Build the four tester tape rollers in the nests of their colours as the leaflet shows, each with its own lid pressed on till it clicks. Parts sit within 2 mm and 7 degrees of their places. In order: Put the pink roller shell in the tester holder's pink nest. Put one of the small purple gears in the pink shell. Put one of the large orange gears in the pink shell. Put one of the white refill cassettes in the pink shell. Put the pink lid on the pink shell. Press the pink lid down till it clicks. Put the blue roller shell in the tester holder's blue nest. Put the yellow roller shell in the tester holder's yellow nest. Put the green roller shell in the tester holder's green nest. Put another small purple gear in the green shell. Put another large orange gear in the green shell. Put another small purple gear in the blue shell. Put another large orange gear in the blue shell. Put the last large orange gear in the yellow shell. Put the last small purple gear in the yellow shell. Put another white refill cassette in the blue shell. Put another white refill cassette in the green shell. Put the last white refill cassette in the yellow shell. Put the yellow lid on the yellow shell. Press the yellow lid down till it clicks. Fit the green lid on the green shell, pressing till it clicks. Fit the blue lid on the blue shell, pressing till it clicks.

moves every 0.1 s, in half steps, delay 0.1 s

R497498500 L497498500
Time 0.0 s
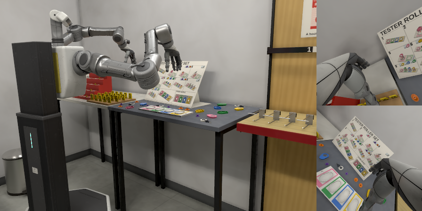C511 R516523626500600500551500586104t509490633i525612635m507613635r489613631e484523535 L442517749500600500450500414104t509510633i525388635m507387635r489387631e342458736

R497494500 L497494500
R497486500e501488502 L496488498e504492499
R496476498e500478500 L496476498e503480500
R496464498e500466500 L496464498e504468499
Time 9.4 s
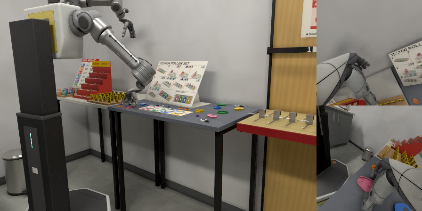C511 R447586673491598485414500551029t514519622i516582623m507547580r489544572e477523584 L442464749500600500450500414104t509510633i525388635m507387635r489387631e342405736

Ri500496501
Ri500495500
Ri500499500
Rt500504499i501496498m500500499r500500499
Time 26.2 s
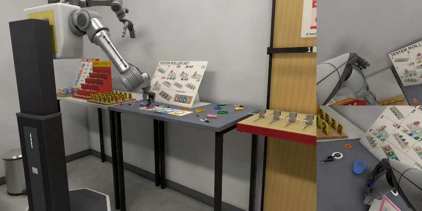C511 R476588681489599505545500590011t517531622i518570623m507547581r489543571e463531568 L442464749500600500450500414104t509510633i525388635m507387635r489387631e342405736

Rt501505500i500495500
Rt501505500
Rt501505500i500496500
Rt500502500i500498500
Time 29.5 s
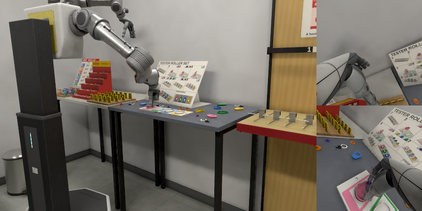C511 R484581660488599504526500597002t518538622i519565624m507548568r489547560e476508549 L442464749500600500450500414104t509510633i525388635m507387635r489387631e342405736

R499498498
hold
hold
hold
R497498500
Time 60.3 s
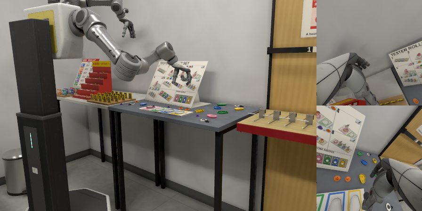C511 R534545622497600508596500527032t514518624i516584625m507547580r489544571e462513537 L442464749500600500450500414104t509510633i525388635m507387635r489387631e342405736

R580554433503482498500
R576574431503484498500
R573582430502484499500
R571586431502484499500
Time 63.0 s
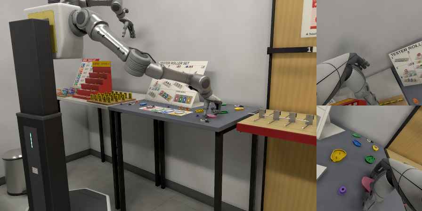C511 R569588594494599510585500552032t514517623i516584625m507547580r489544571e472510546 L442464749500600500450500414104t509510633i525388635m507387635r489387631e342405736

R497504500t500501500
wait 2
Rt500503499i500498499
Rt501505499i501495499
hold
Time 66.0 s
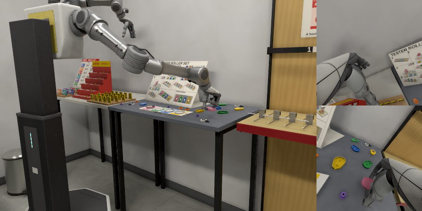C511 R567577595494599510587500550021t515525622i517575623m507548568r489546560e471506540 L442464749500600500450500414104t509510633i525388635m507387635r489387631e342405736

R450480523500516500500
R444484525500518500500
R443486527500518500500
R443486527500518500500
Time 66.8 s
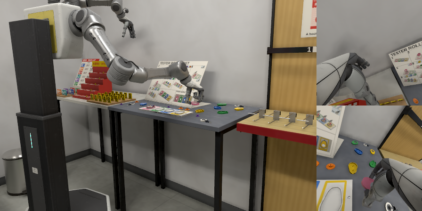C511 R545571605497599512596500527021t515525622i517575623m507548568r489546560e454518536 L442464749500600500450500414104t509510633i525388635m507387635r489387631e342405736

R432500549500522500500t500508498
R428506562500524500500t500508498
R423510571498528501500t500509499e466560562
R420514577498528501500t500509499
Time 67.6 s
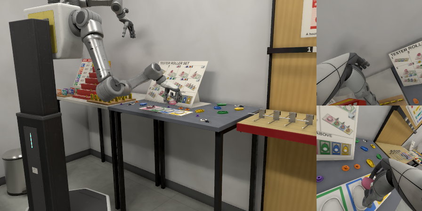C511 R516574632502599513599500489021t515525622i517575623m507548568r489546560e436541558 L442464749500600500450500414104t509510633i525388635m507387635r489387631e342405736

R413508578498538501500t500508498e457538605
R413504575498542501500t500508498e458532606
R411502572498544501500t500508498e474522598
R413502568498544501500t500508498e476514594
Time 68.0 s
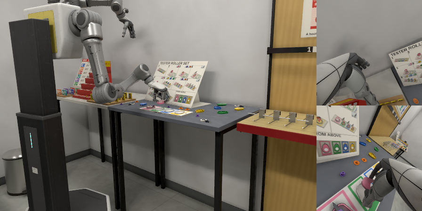C511 R498575647505599512592500461020t515525622i517575623m507548568r489546560e426549577 L442464749500600500450500414104t509510633i525388635m507387635r489387631e342405736

R428508557498538501500t500508498e470510585
R443514544498530501500t500508498e468506575
R461520528498518501500t500508499e478504548
R481522514500510503500t500508499e488502524
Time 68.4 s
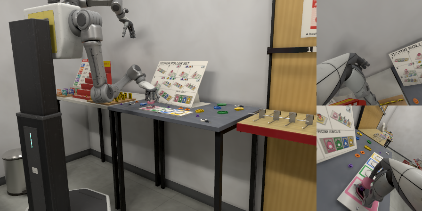C511 R485578657508599510579499439020t516525622i517575623m507548568r489546560e419552593 L442464749500600500450500414104t509510633i525388635m507387635r489387631e342405736

R492518506t500508499
R497510500t500508498
R499504498t500509498
Rt500509498
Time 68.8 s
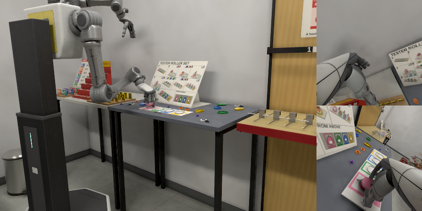C511 R484581658507599509578500437020t515525622i517574623m507548568r489546560e417552596 L442464749500600500450500414104t509510633i525388635m507387635r489387631e342405736

Rt500508498
Rt500508498
Rt500508498
Rt500508498
Rt500508499
Rt500508499
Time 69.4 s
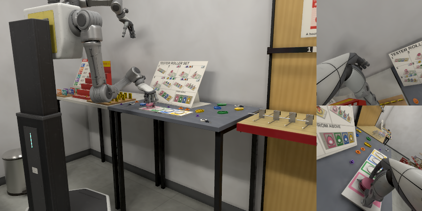C511 R484581659507599509578500437020t515525622i517575623m507548568r489546560e417552596 L442464749500600500450500414104t509510633i525388635m506387635r489387631e342405736

Rt500508499
R500500500499498498500t500509498
R502502499499496498500t500509498
R502506499t500509498
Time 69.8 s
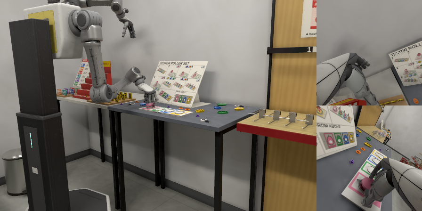C511 R484581659507599509578500437020t515525622i517574623m507548568r489546560e417552596 L442464749500600500450500414104t509510633i525388635m507387635r489387631e342405736

R499508498t500508498
R497508500t500508498
R497506500t500508498
R497506500t500508498
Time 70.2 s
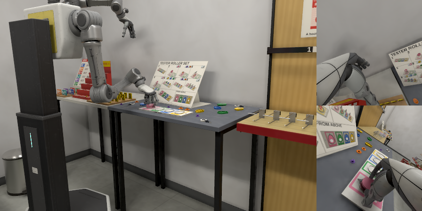C511 R484583659508599509579500438020t515525622i517574623m507548568r489546560e417552595 L442464749500600500450500414104t509510633i525388635m507387635r489387631e342405736

R499504498502498499500t500508498
R497502500500492500500t500508499
R497502500498486501500t500508499
R496502501498484501500t500508499
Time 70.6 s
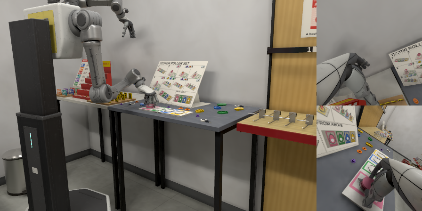C511 R484584659508599509580499440020t516525621i517574623m507548568r489546560e417552594 L442464749500600500450500414104t509510633i525388635m507387635r489387631e342405736

R497502500500490503500t500508499
R499502498500508503500t500508499
R500502497498526501500t500508499 L497498500
R500502497497530502500t500508499
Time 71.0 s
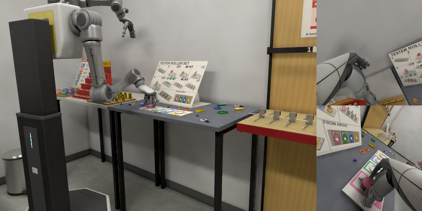C511 R484584659506599509583500444020t516525622i517574623m507548568r489546560e418552593 L442464749500600500450500414104t509510633i525388635m507387635r489387631e342405736

R500504497497524502500t500508499
R499504498498508501500t500508499e509498513
R499502498498494501500t500508499
R497504500498486501500t500508499
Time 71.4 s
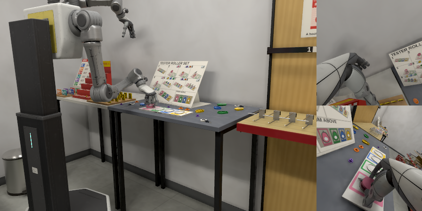C511 R484584658506600507573500432020t516525621i517574623m507548568r489546560e417552599 L442464749500600500450500414104t509510633i525388635m507387635r489387631e342405736

R497504500497486502500t500508499
Rt500508499
R497504500500496500500t500508499
Rt500508499
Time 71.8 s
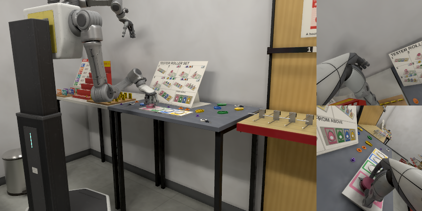C511 R484584659504600505578500438020t516525621i517574623m507548568r489546560e419552597 L442464749500600500450500414104t509510633i525388635m507387635r489387631e342405736

Rt500508499
Rt500506499i501493498
R499502498t500502500i500498500
Rt500499500i500501500
hold
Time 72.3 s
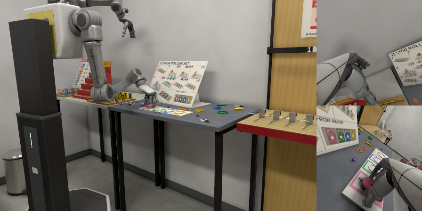C511 R484584659504600506579500438021t516525621i517575623m507548568r489546560e419552597 L442464749500600500450500414104t509510633i525388635m507387635r489387631e342405736

Rt500499500i500501500
Ri500501500
Rt500497500i500503500
Rt499495500i499505500
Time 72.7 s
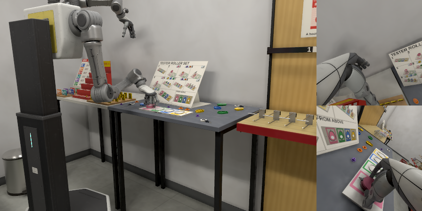C511 R484584659504600506579500438023t515523621i517576623m507548568r489546560e419552597 L442464749500600500450500414104t509510633i525388635m507387635r489387631e342405736

Rt499496500m500500501r500499501
Rt500499500m500499506r500498505
Rt500500501r500499506
Rm500500506r500499506
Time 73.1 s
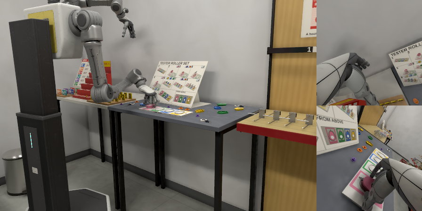C511 R484584659504600506579500438030t515519621i517581623m507548570r489545562e419552597 L442464749500600500450500414104t509510633i525388635m507387635r489387631e342405736

R497496500i500501501m500500506r500499506
R497492500m500500506
R499488498r500499503
R499484498
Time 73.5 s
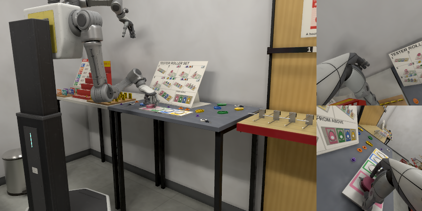C511 R484584659504600506579500439030t514519622i516582624m507547578r489544570e418552597 L442464749500600500450500414104t509510633i525388635m507387635r489387631e342405736

R499482498
R497484500
R497488500
hold
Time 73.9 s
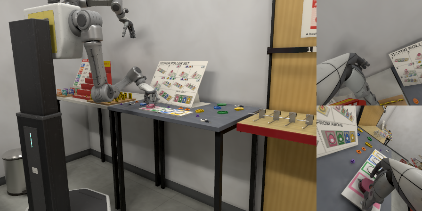C511 R484581659504600506579500438030t514519622i517582624m507547580r489543571e419552597 L442464749500600500450500414104t509510633i525388635m507387635r489387631e342405736

R499496498
hold
hold
R498498501t500501500i500499500
R500498503t501505500i501496500
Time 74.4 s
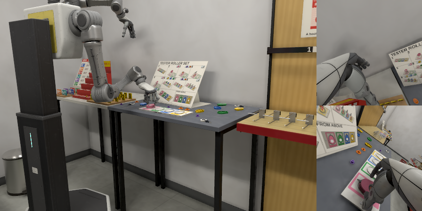C511 R484580659504600506579500438030t514519622i517582624m507547580r489543571e419552598 L442464749500600500450500414104t509510633i525388635m507387635r489387631e342405736

hold
R498498501i500495500
R498498501t500503500i500495500
R498500501t500504500i500495500
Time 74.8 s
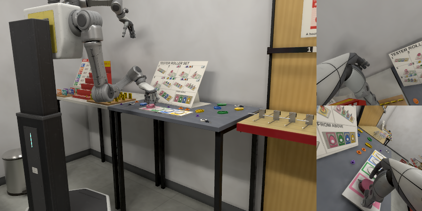C511 R484580659504600506579500438022t515524622i517577624m507547580r489543571e419552598 L442464749500600500450500414104t509510633i525388635m507387635r489387631e342405736

R499502498t501504500i501495500
R499504498t501505500i501495500
R499506498t501505500i501495500
R497508500t501505500i501495500
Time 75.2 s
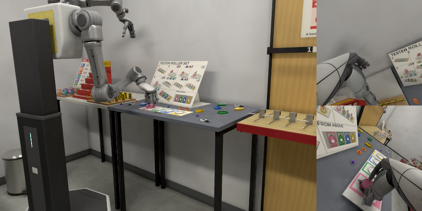C511 R485581659505600506579500438015t516528622i518572624m507547580r489543571e419552598 L442464749500600500450500414104t509510633i525388635m507387635r489387631e342405736

R497512500t501505500i500495500
R497514500498500501500t501505500i500495500
Rt501504500i500495500
Rt501504500
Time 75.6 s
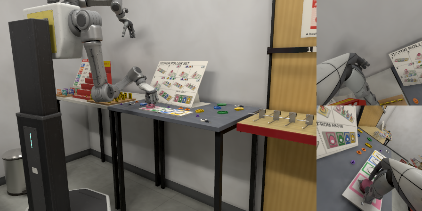C511 R485581659505600506579499438011t517532622i518570624m507547580r489543571e419552598 L442464749500600500450500414104t509510633i525388635m507387635r489387631e342405736

Ri501495500
Rt501504501
hold
Ri500499500
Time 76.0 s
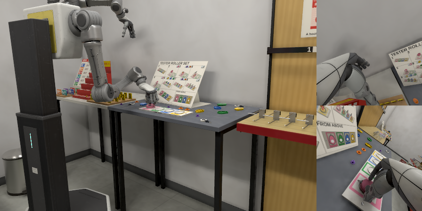C511 R485581659505600505579499438007t517536621i518570624m507547580r489543571e419552598 L442464749500600500450500414104t509510633i525388635m507387635r489387631e342405736

Rt500503501
Rt501503501
Rt500503501i499500500
Rt500503501
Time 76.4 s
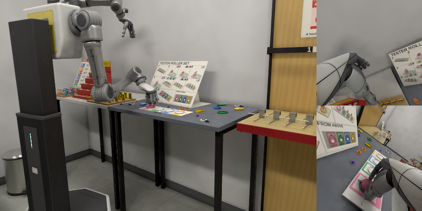C511 R485581659505600505579499438005t518538622i518571623m507547580r489543571e419552598 L442464749500600500450500414104t509510633i525388635m507387635r489387631e342405736

Rt501503501
Ri500501501
Rt501503501
Rt500503501
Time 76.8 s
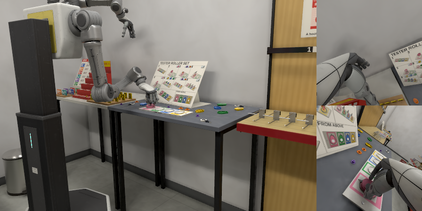C511 R484581659505600505579499438003t518541621i518573623m507547580r489543571e419552598 L442464749500600500450500414104t509510633i525388635m507387635r489387631e342405736

hold
Rt500503501
hold
Rt500502501
Rt500499501i500498500
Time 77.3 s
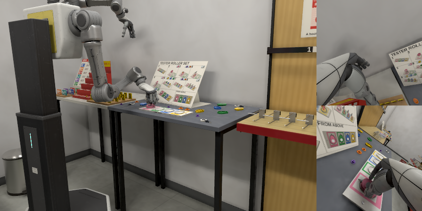C511 R484581659505600505579499438000t519544621i518573623m507547580r489543571e419552598 L442464749500600500450500414104t509510633i525388635m507387635r489387631e342405736

Rt500503499i501494499m500500498r500501498
Rt500506498i501491498m500500496r500500497
Rt500506498i501491498r500500497
Rt500505499m500500497r500500497
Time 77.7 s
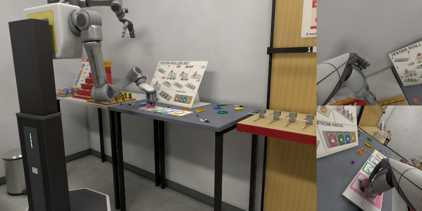C511 R485581659505600505579499438000t519547620i518571622m507548578r489544569e419552598 L442464749500600500450500414104t509510633i525388635m507387635r489387631e342405736

Rt500503500m500500497r500500497
Rt500502500i501494499m500500497r500500497
Rt499501500m500500497r500501497
Rt499501500i501493499m500500497r500501497
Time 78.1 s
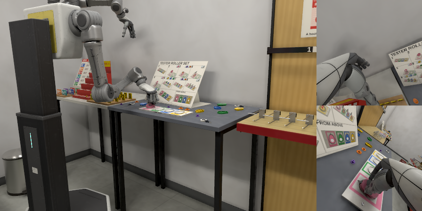C511 R485581659505600505579499438000t520552619i518569622m507548574r489544565e419552598 L442464749500600500450500414104t509510633i525388635m507387635r489387631e342405736

Rt499501500m500500497
R494502502t498494502i500498500m499500500r500499500
R494496502t496479504i499507502m500499506r500499505
R494490502t495474504i498514502m500500507r500499508
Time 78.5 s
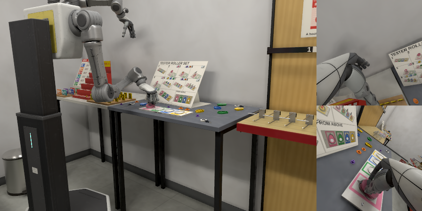C511 R485581659505600505579499438000t520552619i518568622m507548570r489544563e419552598 L442464749500600500450500414104t509510633i525388635m507387635r489387631e342405736

R496488501t495472502i498515502m500500507
R495490496t497478500m500500505r500500504
R494494495t499490500i500503500
R493498493t500498500m500500501
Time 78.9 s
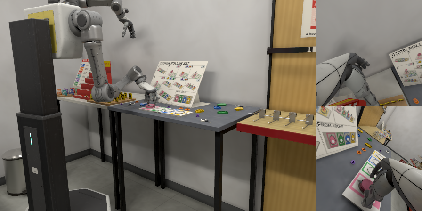C511 R484580659504600505579500438029t515520623i516583624m507547579r489543571e419552599 L442464749500600500450500414104t509510633i525388635m507387635r489387631e342405736

R494498492
R495498494
hold
R497504500
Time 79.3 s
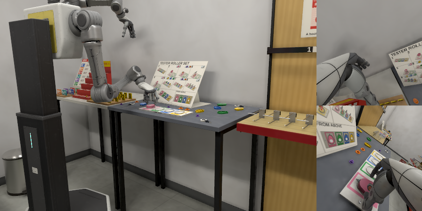C511 R483579658504600505579500438031t514518623i517583624m507547580r489543571e418552598 L442464749500600500450500414104t509510633i525388635m507387635r489387631e342405736

R497510500
R499512498
R499510498
hold
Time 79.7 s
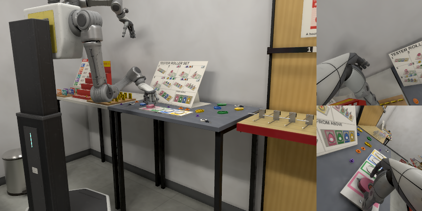C511 R483581658504600505579500438031t514518623i517583624m507547580r489543571e418552597 L442464749500600500450500414104t509510633i525388635m507387635r489387631e342405736

hold
hold
Rt500503499i500497499
Rt501505500i500495500
Rt501504500
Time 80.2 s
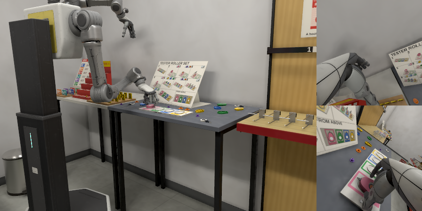C511 R483582658504600505579500438028t515520622i517582623m507547580r489543571e418552597 L442464749500600500450500414104t509510633i525388635m507387635r489387631e342405736

Ri500495500
Ri501494500
hold
Rt501504500i501495500
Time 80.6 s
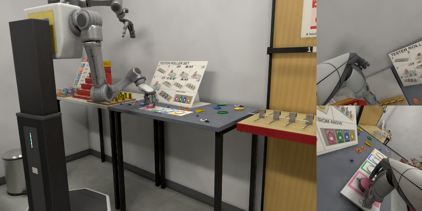C511 R483582658504600505579500438022t515523622i517575624m507547580r489543571e418552597 L442464749500600500450500414104t509510633i525388635m507387635r489387631e342405736

Rt501505500i500500499
Rt500501499i500498499
Rt500505499i501494498m500500499r500500499
Rt500504499i501493498m500500497r500501497
